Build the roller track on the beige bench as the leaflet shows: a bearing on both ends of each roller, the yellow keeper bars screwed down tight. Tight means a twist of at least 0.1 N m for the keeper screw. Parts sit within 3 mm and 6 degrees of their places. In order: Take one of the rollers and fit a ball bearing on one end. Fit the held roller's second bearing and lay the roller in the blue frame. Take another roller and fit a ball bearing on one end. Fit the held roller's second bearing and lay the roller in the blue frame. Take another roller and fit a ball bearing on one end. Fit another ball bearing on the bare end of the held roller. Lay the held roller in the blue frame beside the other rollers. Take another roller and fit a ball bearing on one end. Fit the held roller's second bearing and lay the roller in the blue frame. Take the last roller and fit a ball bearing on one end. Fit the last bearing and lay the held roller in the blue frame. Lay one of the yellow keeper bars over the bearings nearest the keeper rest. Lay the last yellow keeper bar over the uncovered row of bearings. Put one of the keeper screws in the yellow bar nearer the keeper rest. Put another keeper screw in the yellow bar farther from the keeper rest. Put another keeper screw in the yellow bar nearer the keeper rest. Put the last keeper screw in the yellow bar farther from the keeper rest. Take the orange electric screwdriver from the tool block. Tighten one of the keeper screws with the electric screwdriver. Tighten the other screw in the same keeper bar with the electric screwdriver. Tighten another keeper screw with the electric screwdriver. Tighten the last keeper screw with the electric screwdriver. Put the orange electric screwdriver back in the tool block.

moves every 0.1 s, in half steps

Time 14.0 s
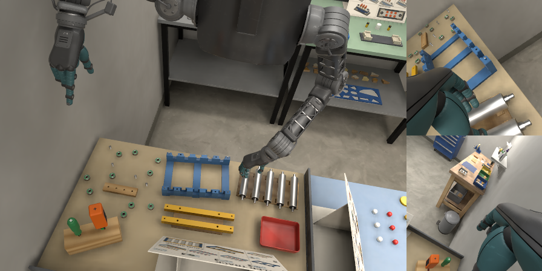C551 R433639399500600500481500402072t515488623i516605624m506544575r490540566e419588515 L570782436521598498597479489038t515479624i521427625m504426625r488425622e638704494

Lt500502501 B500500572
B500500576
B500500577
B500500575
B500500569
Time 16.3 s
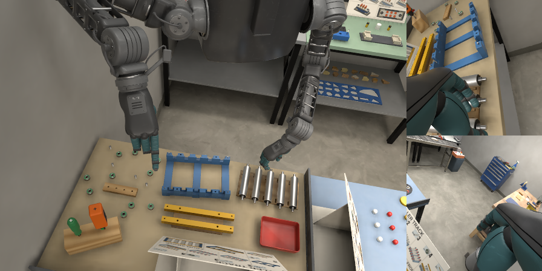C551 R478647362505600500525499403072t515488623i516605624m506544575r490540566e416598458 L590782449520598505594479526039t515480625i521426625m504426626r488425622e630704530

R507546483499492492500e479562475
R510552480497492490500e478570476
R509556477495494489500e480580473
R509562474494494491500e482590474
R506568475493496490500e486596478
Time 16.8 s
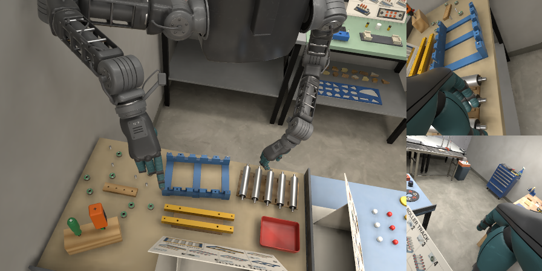C551 R481660356513599498530494405072t515488623i516605624m506544575r490540566e410616451 L590782449520598505594479526039t515480625i521426625m504426626r488425622e630704530

R503576472493496490500e489598487
R502580474493498490500e494604491 Le500502500
R496588478493502490500e500614500
R497586480493504490500e504614508
R491600486494508491500e510618520
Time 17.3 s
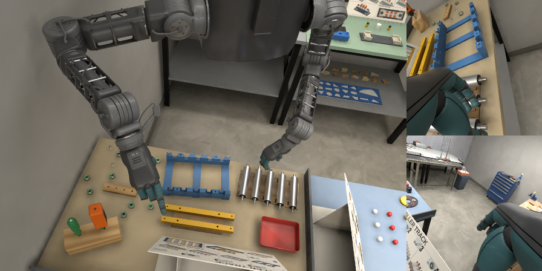C551 R481680350522597492530485406072t515488623i516605624m506544575r490540566e410643450 L590782449520598505594479526039t515480625i521426625m504426626r488425622e630703530

R489602492493510493500e517618527
R483604500493512493500e523610539
R480610508495514494500e529606548
R477612515498516496500e535602557
R474616523498518499500e542596565
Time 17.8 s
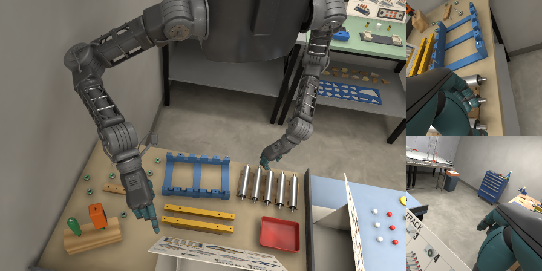C551 R477707350527595485519480404072t515488623i516605624m506544575r490540566e416671460 L590782449520598505594479526039t515480625i521426625m504426626r488425622e630704530

R469616532500518500500e547588571
R464618543502520501500e551580579
R462618552504520505500e555570581
R463616562505522506500e558560584
R461612571507520507500e559548585
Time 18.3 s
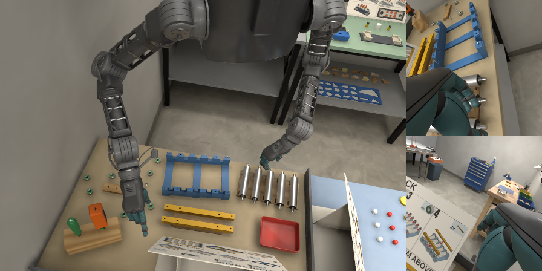C551 R468736361523596482502481402072t515488623i516605624m506544575r490540566e429690480 L590782449520598505594479526039t515480625i521426625m504426626r488425622e630704530

R461606578509520509500e561538583
R463600582509520511500e560530581
R465592586511518513500e561522576
R468586588512516511500e560516571
R471578588512514511500e556510565
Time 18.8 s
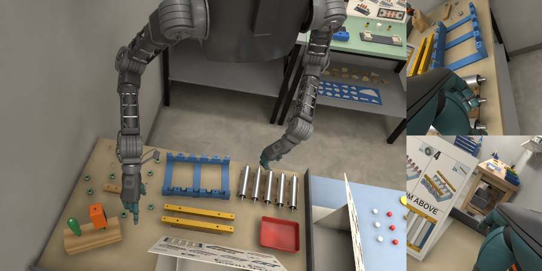C551 R458761382512599488487489401072t515488623i516605624m506544575r490540566e444697500 L590782449520598506594479526039t515480625i521426625m504426626r488425622e630704530

R476568584512514511500e552506558
R480558579512512511500e547500551
R483548572511510508500e544498544
R486540564510508507500
R487532555508506506500
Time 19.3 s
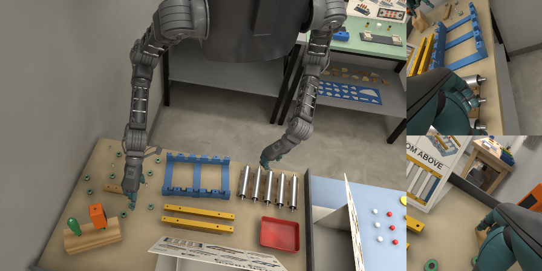C551 R453775402503600496478497402072t515488623i516605624m506544575r490540566e456697512 L590782449520598505594479526039t515480625i521426625m504426626r488425622e630704530

R491526543506504505500
R493518530505504504500
R497510518503502502500
hold
hold
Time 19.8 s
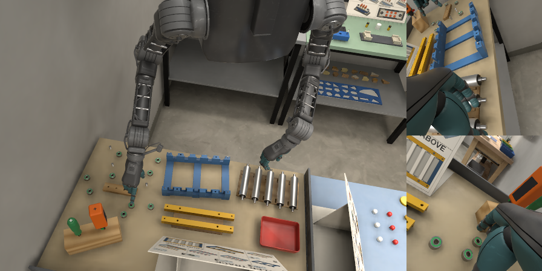C551 R451779409500600500476500403072t515488623i516605624m506544575r490540566e459696516 L590782449520598505594479526039t515480625i521426625m504426626r488425622e630704530

hold
B500500499
B500500493
B500500480
B500500465
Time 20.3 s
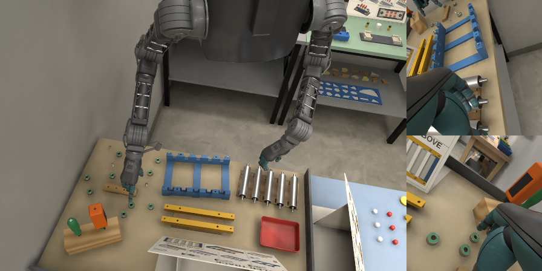C551 R449779412500600500473500404072t515488623i516605624m506544575r490540566e459696518 L588782448520598505595479523039t515480625i521426625m504426626r488425622e631704528

B500500450
B500500438
B500500429
B501500424
B501500422
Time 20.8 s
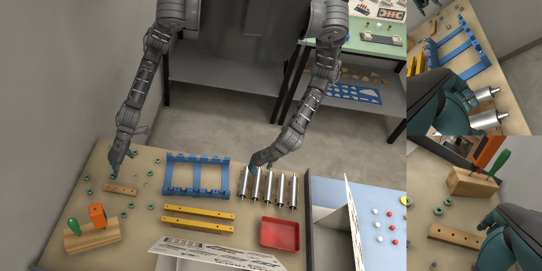C551 R432779437501600500451500413072t515488623i516605624m506544575r490540566e466696536 L576782439521598500598479500039t515480625i521426625m504426626r488425622e637704509

B500500425
B500500431
B500500440
B500500452
B500500467
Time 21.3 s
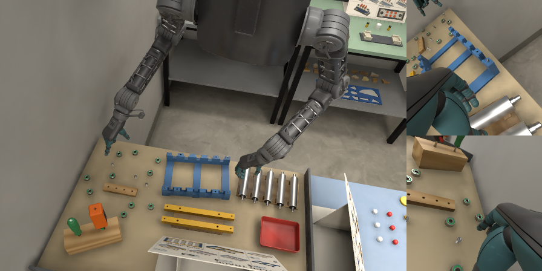C551 R423779462500600500434500425072t515488623i516605624m506544575r490540566e478696553 L564782434520598495596479479039t515480625i521426625m504426626r488425622e638704488

B500500483
hold
hold
hold
hold
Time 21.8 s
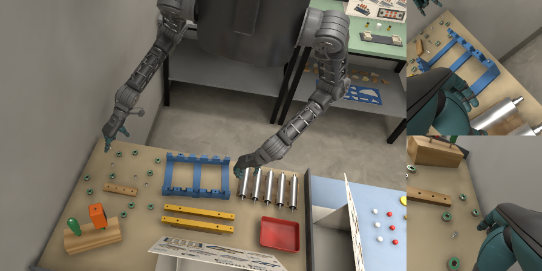C551 R422779464500600500432500426072t515488623i516605624m506544575r490540566e480696555 L563782434520598495595479478039t515480625i521426625m504426626r488425622e638704485

R500520500t500502501i500498501
R500538500t500512501i500489501
R502544501
R500536500t500513501i500486501
R500522500i499487500
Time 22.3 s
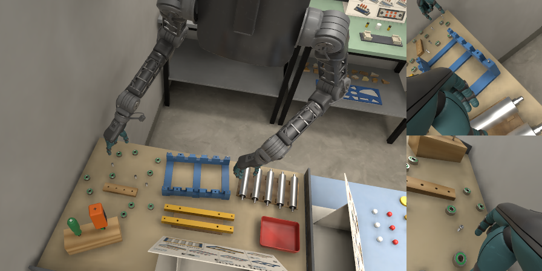C551 R422787465500600500432500426053t515501626i516593625m506544575r490540566e480698552 L563782434520598495595479478039t515480625i521426625m504426626r488425622e638704485

Rt500505498i500487500
R500500500t500509500i500489500
Rt500511500i500489500
Rt500512500i500495500
Rt500510500i500496500
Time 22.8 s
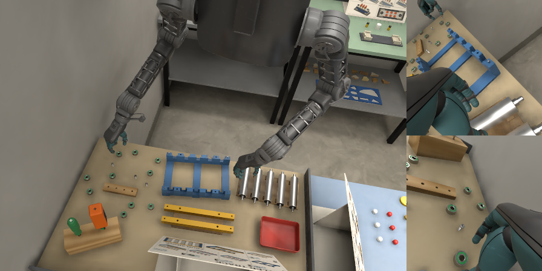C551 R422788465500600500432500426029t515515625i515575625m506544575r490540566e480699552 L563782434520598495595479478039t515480625i521426625m504426626r488425622e638704485

Rt500499500i500497500
Rt500502500i500491499m500500498r500500498
R500504500i500498500m500500499r500500499 L500502500
R501522498t500508499i500495499m500500499r500500499e487504493 L497520498
R501544496t500503500i500504501m500500501r500500501e483510485 L494540495
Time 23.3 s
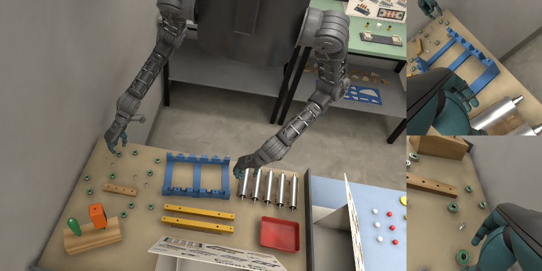C551 R423791464500600500432500426021t515521624i516569625m506544573r490540565e480699551 L563785433520598495595479478039t515480625i521426625m504426626r488425622e637704485

R501548496i500503500e487512481 L494554495
R501538498e496512482 L498552496
R502520501e500506490 L501542498
Re501502496 L500530500
R500500500 L499516502
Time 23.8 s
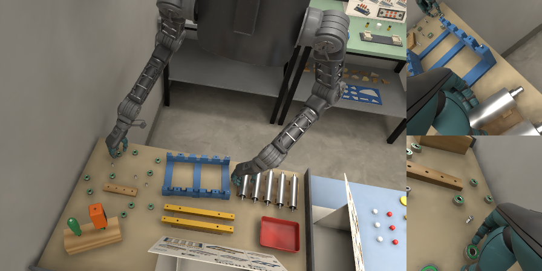C551 R423797464500600500432500426023t515520625i516573625m506544574r490540566e478701548 L562795433520598495595479478039t515480625i521426625m504426626r488425622e633707483

hold
hold
hold
Rt500505500i500496500 Lt500494500i500504501m500505500r500505500
Rt500506500 Lm500506500
Lt500494500i500505500m500506500r500505500
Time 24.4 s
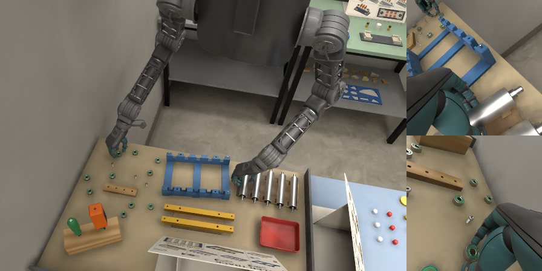C551 R423797464500600500432500426017t515525625i516570625m506544574r490540566e478701548 L562796433520598495595479478030t515476625i521430626m504430626r488430622e633707483

Rt500505500i500496500 Lt500495500i500507500m500506500r500505500
Rt500505500 Lt500500499i500507499m500501499r500505500
Rt500505500i500496500 Lt500495499i500504499m500502499
Rt500505500i500496500 Lt501485496i500507498m500504498r500502499
Rt500502499i500498499 Lt502476493i500510497m500506498r500503499
